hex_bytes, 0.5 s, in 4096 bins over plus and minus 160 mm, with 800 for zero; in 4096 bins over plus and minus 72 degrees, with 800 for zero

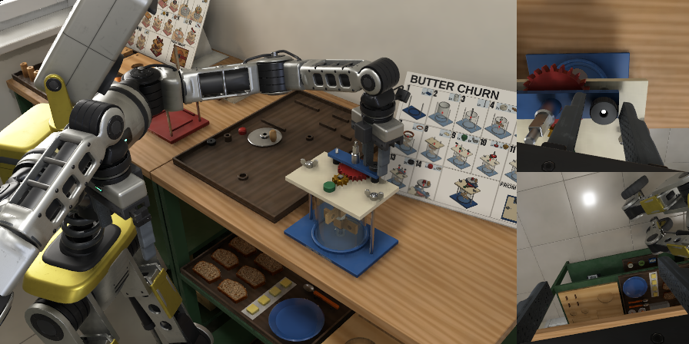R -260 638 747, 0 100 0, -71 0 70, 110. L 193 762 1073, 0 100 0, 50 0 -87, 36. Base. Camera 970, -4 58 81, 100 7 0

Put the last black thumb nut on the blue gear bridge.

8008008008008008000008037FE6E68008026A0ABE800800800
